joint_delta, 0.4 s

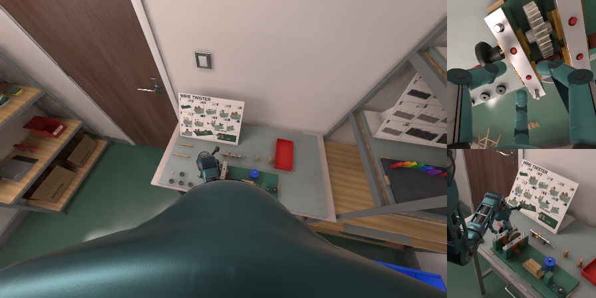R joints -18 -4 109 6 -65 171, 402 112 126, 0 0 -100, -90 -44 0, 48, tips 0 -32 152, 28 16 153, -28 16 152. Torso joints 834. Base. Camera 96 4 912, 50 3 -87, 7 -100 0

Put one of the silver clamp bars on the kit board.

R499500494500506501500t500500500i500500500m500500500 B500500500
